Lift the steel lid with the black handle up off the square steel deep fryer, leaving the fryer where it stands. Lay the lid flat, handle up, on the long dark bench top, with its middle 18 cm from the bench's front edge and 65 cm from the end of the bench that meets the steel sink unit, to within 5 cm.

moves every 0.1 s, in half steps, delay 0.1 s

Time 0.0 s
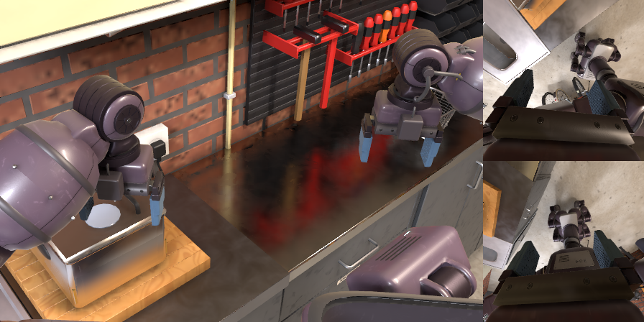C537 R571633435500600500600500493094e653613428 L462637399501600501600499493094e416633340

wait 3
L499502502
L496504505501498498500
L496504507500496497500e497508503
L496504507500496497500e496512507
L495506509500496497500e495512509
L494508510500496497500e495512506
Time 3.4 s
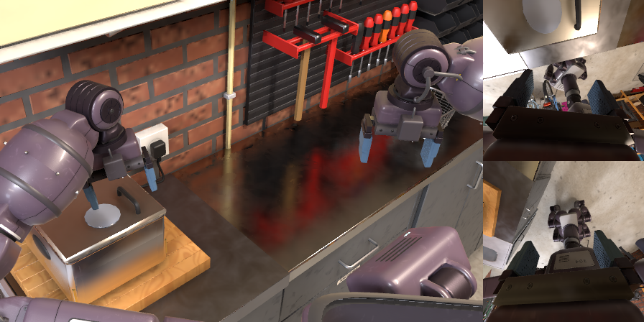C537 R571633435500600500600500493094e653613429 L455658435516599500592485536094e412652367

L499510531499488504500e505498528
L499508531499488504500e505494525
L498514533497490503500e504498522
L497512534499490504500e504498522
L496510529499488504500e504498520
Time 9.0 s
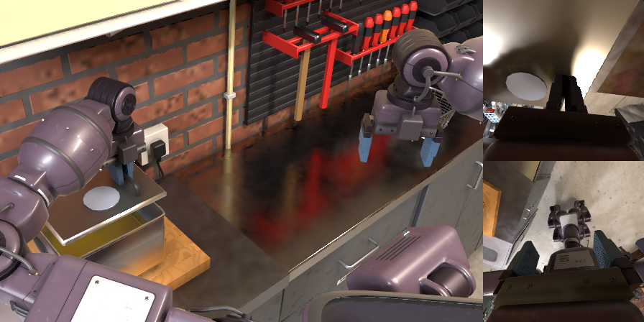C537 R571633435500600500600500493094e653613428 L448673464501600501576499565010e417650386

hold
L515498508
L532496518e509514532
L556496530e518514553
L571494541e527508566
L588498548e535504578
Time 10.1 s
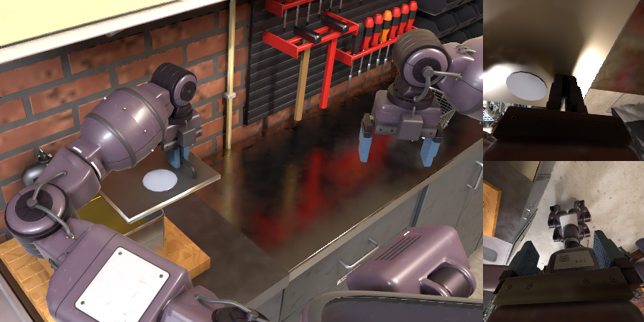C537 R571633435500600500600500493094e653613428 L477673480500600500576499565010e430652412

L594514553500498503500e564504572
L596514555e571512573
L597518550e572504566
L597522550e573494559
L596526552e577498554
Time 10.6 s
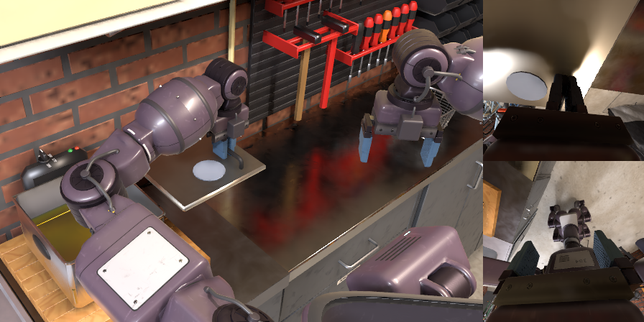C537 R571633435500600500600500493094e653613428 L501677494500600500575500566010e446653431

L594530550e581512553
L591536551500498500500e584518550
L588544548
L585550548
L582554546
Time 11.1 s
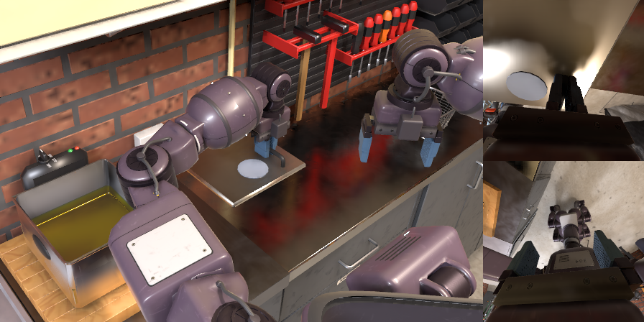C537 R571633435500600500600500493094e653613428 L525686507500600500575500567010e467655444

L575564545
L568576544
L559588539
L553594530
L540594521502498501500
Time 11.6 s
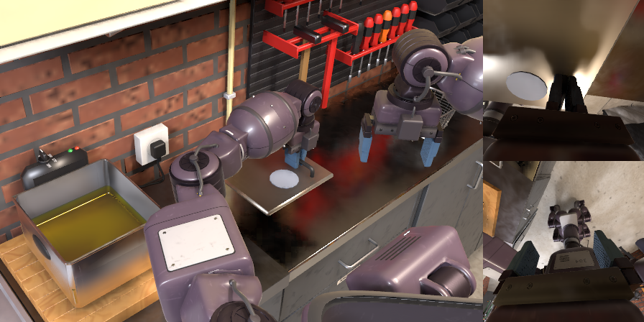C537 R571633435500600500600500493094e653613428 L544703518500600500575499566010e489664451

L531588516
L518580510
L510568504
L503552500
L500538497
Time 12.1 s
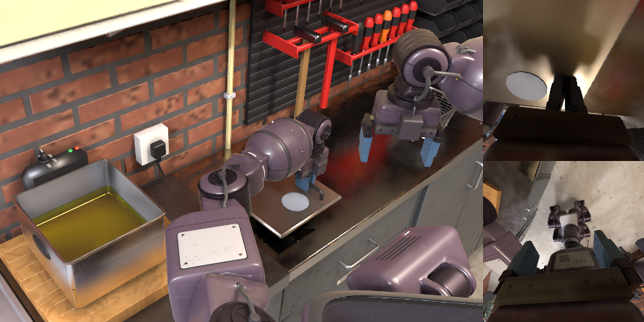C537 R571633435500600500600500493094e653613428 L551724522500600501574499567010e500674452

L498522499
L498512499
L500504500
hold
hold
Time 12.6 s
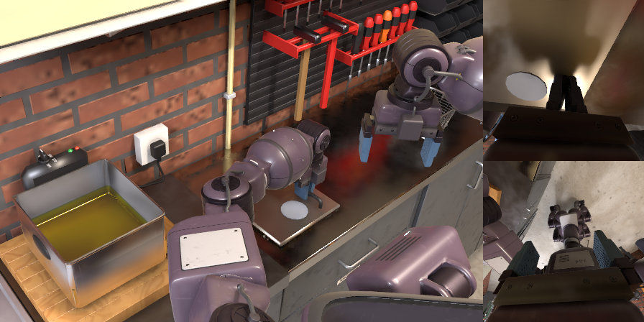C537 R571633435500600500600500493094e653613428 L551729522500600501574500567010e502677451

L500498500
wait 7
L500500500500500500532
hold
hold
hold
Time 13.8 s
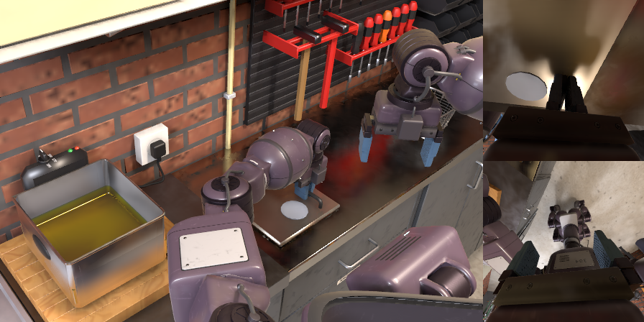C537 R571633435500600500600500493094e653613428 L551729522500600501574499567010e501677451

hold
hold
hold
hold
L500496500500500500524
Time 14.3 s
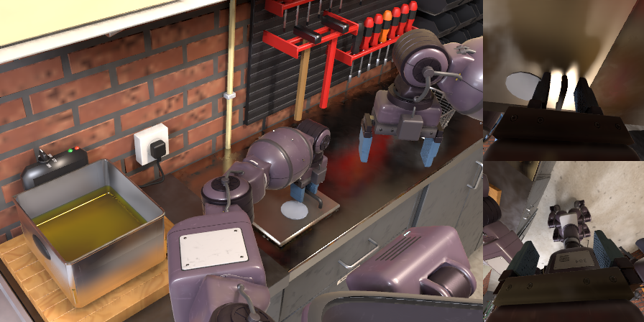C537 R571633435500600500600500493094e653613428 L551729522500600501574499567042e501677451

L501478498
L504456498500500500538
L508426494
L513408488
L521400476
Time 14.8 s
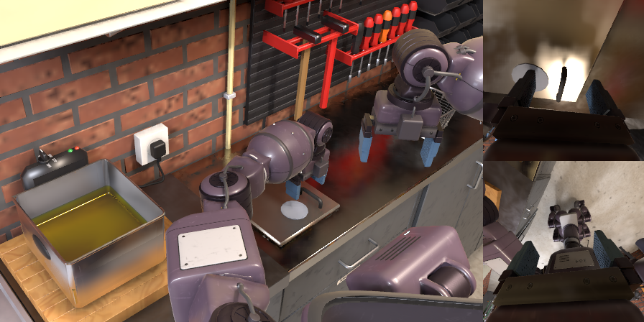C537 R571633435500600500600500493094e653613428 L552721521500600501574500567094e500674452

L528412468
L526434467e490466502
L521458473
L512482484
hold
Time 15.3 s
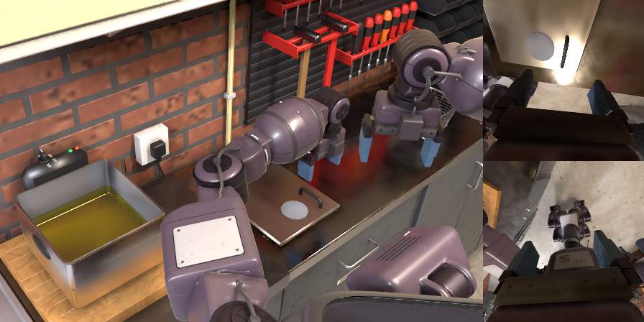C537 R571633435500600500600500493094e653613428 L558702514500600501574499567094e498665452

hold
hold
hold
hold
hold
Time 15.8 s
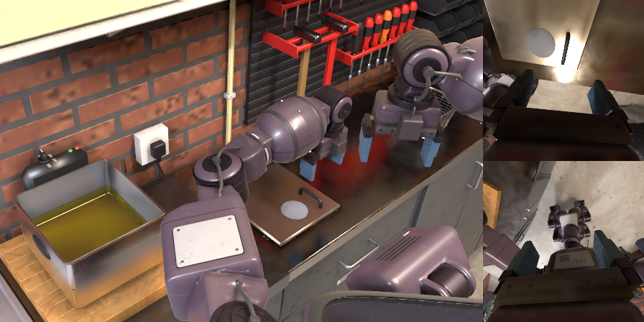C537 R571633435500600500600500493094e653613428 L559701514500600501574500567094e498664452

hold
hold
hold
hold
hold
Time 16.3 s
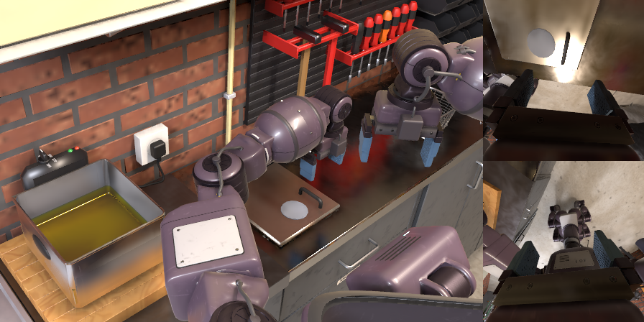C537 R571633435500600500600500493094e653613428 L559701514500600501574500567094e498664452

done
